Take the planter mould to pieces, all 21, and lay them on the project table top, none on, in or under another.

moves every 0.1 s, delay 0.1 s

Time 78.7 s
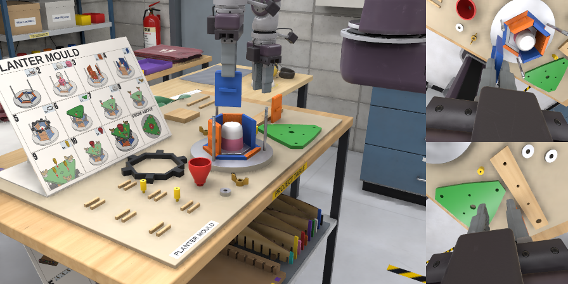C522 R531587550500600500449500586030e560468530 L507561483500600501519499598009e529443456

R477494467499519501500 L486528452499515501500
R477495467499519501500 L487528452499515501500
R478494466499519500500 L489530454499514501500
R478494466499518500500 L490535459499513501500
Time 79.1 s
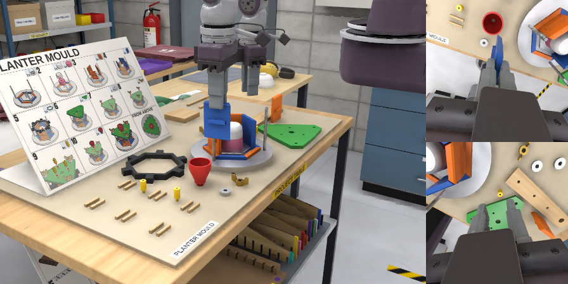C522 R523585538500600500472500596030e556467521 L501571466501600501537499593009e518449450

R479494468500518501500 L491540468499510501500
R480495470500517501500 L494543477500507501500
R485496478499513500500 L497534486500504501500
R494498489 L500517494
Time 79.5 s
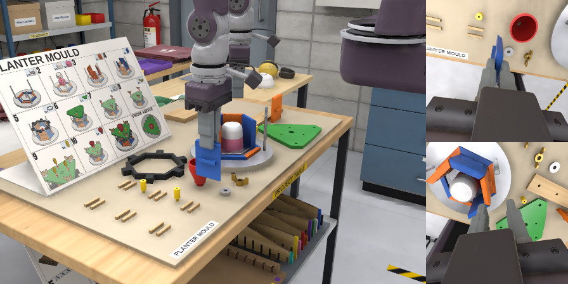C522 R512582523500600501501499600030e552467512 L496589450500600500553500585009e505463445

R500499498
hold
hold
hold
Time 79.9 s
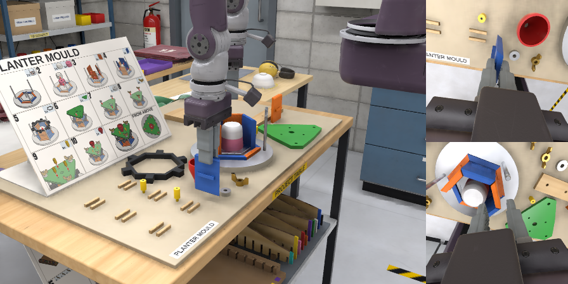C522 R510582520500600500506500600030e551468510 L496593449500600500554500584009e503467445

R501515499 L500507500500501500500
R501529499 L500515500
R501531500 L500514500
R501524500 L501508500
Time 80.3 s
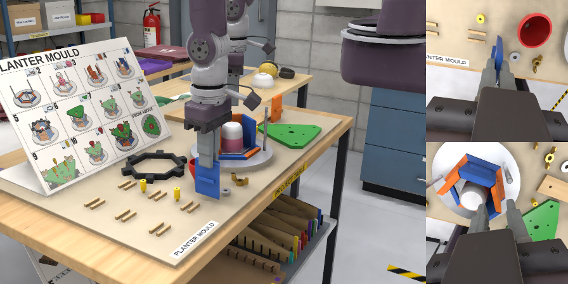C522 R510586520500600500506500600030e549473511 L496596449500600500555500584009e502470445

R502515499 L502503500
R502507498 L503501500
hold
R501500499 L502502500
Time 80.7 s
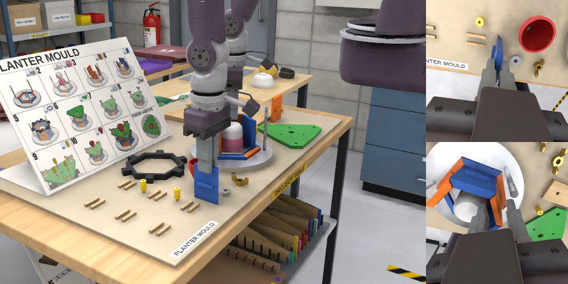C522 R510595520500600500506500600030e547478511 L496599449500600500555500584009e502472446

R501500500
R501500500500501500470 L502502500500500500514
hold
hold
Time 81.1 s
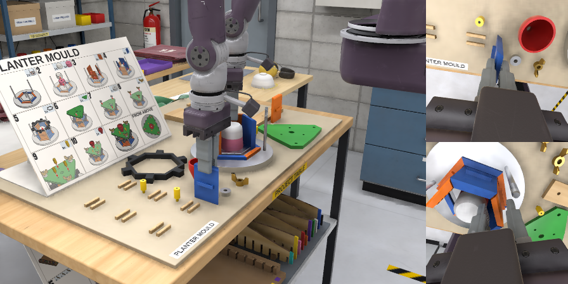C522 R510596519500600500507500600016e546479511 L496599449500600500555500584010e501472446

hold
R502497500 L501497499
R502486500 L502489500
R501473500 L502479501
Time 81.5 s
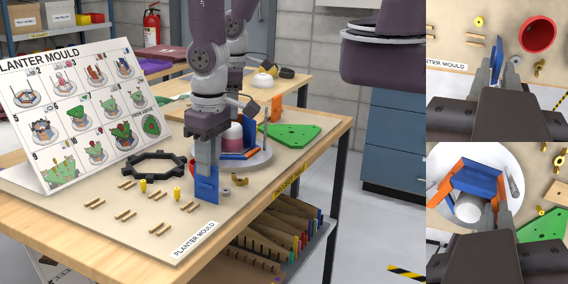C522 R510595519500600500507500600009e547478511 L496599449500600500555500584023e501472446

R501460500 L502471506500501500500
R502452500 L502469513500504500500
R502447500500500500500 L503476525500507500500
R502448502 L503485535500510500500
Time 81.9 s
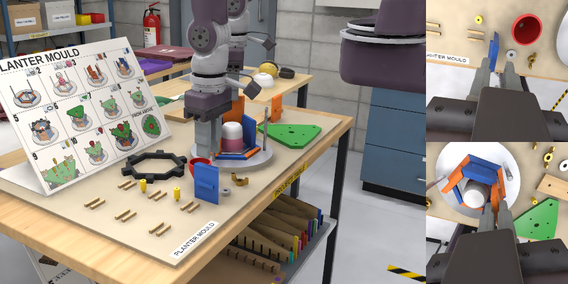C522 R510581519500600500507500600009e551467510 L496589451500600500557500582023e506463446

R502454512500502499500 L503490540500512499500
R503465524500506499500 L503492541500512499507
R504488535500509500500 L504492541500512500500
R506512542500510500500 L504492541500512500500
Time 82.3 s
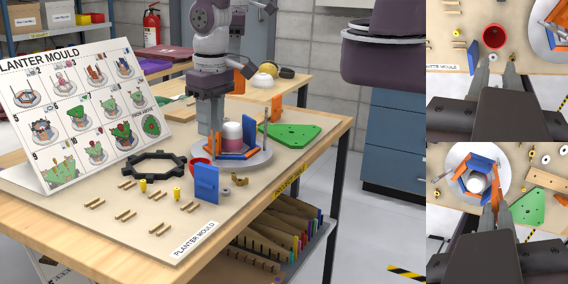C522 R511562524500600500511500599009e558455511 L497584466500600500569500573030e512460455

R506525545500511500500 L503493542501512500500
R506527544501511500500 L503496541501512500500
R505527544501511500500 L504497541501512500500
R505527544501511500500 L504498540500512500500
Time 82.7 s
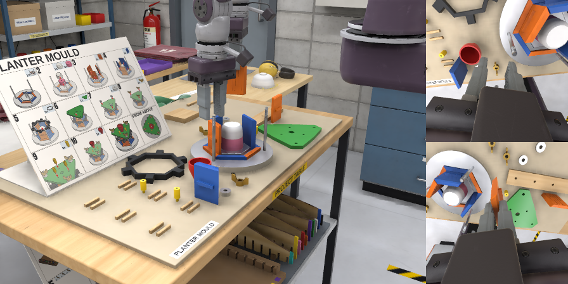C522 R513570542500600499526501597009e557461522 L498582483500600500580501560030e517460463

R506528544501511501500 L503498538501511500500
R506528543501511501500 L503499533501510500500
R505527543501510501500 L503499520501506500500
R505527543501510500500
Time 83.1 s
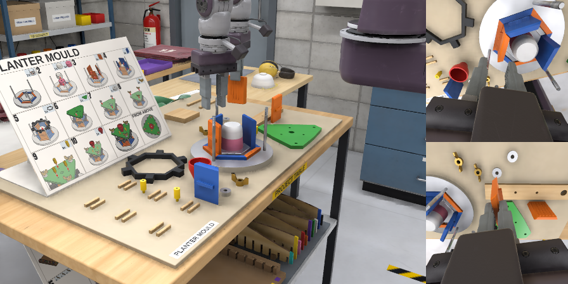C522 R515582560500600499540501591009e555473534 L499581499500600500589501546030e521464471

R505525540501510500500
R505522535501509500500
R503514522501506501500
hold
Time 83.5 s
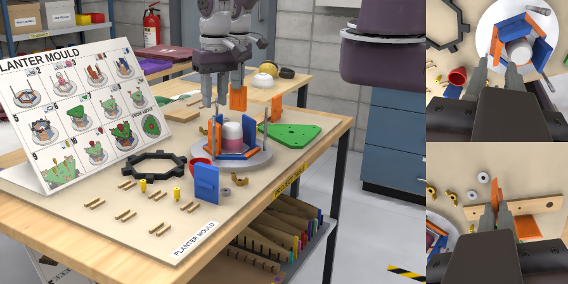C522 R517593577500600499553501585009e556487544 L500581501500600500590500544030e521464471

hold
hold
hold
hold
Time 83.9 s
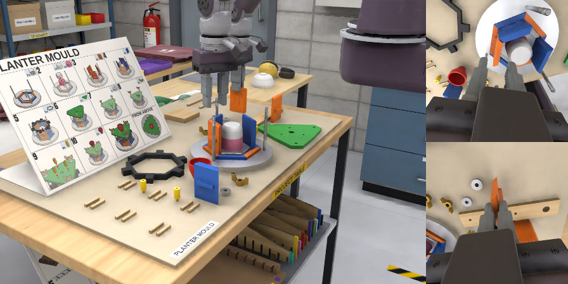C522 R518594579500600499555501584009e556489545 L500581501500600500590500544030e521464471

R500499499
hold
R500498498
hold
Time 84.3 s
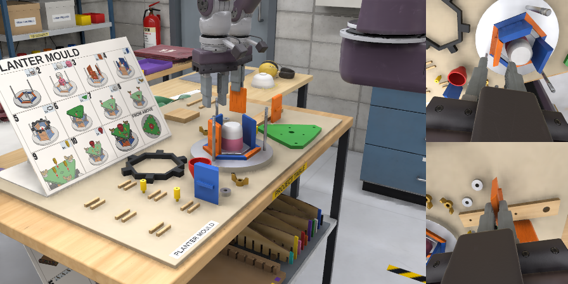C522 R517594579500600499555501584009e556489545 L500581501500600500590500544030e521465471

hold
hold
R501507499 L500515499
R501514499501500500500 L500530499
R501514499 L500532499
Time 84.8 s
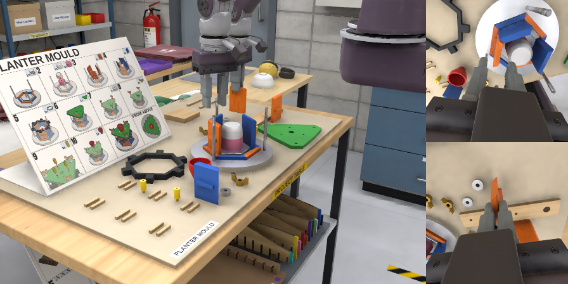C522 R517595579500600499555501584009e556490545 L500583501500600500590500544030e521466472

R500508499 L500523499500500500500
R501504499500500500500 L502514499
L503507499
hold
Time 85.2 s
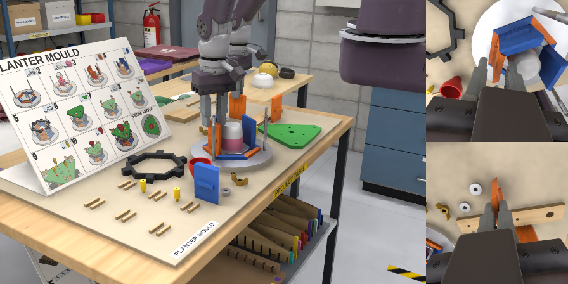C522 R517600579500600500555500584009e556494545 L499594501500600499590500544030e519475475

R501500498 L501500499
hold
R500500499500500500514 L500499499500500500470
hold
